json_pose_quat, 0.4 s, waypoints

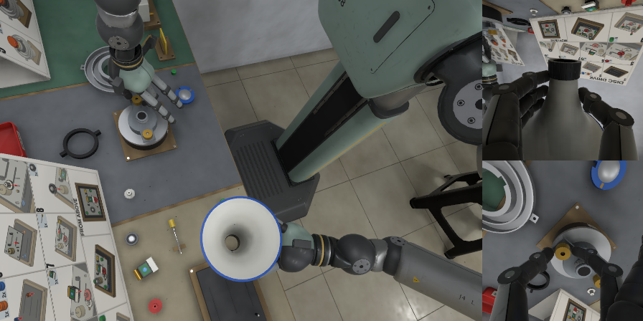R 520 -117 88, 0 0 -100, -75 66 0, 25, tips 0 -22 145, 23 102 129, 0 21 147, -23 103 129. L 427 281 174, 89 -44 -12, 45 89 3, 38, tips 0 29 145, 23 -25 146, 0 -26 146, -23 -33 146. Base. Camera 550 296 766, -30 -26 -92, -92 35 20
{"right": {"position": [0.520, -0.117, 0.088], "rotation": [0.001, 0.412, -0.911, 0.000], "gripper": 0.025, "thumb": [0.000, -0.022, 0.145], "index": [0.023, 0.102, 0.129], "middle": [0.000, 0.021, 0.147], "ring": [-0.023, 0.103, 0.129]}, "left": {"position": [0.427, 0.281, 0.174], "rotation": [0.649, 0.184, 0.724, -0.141], "gripper": 0.038, "thumb": [0.000, 0.029, 0.145], "index": [0.023, -0.025, 0.146], "middle": [0.000, -0.026, 0.146], "ring": [-0.023, -0.033, 0.146]}, "base": [0.000, 0.000, 0.000]}

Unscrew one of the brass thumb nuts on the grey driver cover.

{"right": {"position": [0.520, -0.116, 0.088], "rotation": [0.002, 0.314, -0.949, 0.000], "gripper": 0.004, "thumb": [0.000, -0.017, 0.144], "middle": [0.000, 0.015, 0.146], "ring": [-0.023, 0.103, 0.128]}, "left": {"position": [0.427, 0.282, 0.174], "gripper": 0.023, "thumb": [0.000, 0.020, 0.142], "index": [0.023, -0.020, 0.145], "middle": [0.000, -0.019, 0.145], "ring": [-0.023, -0.028, 0.146]}}
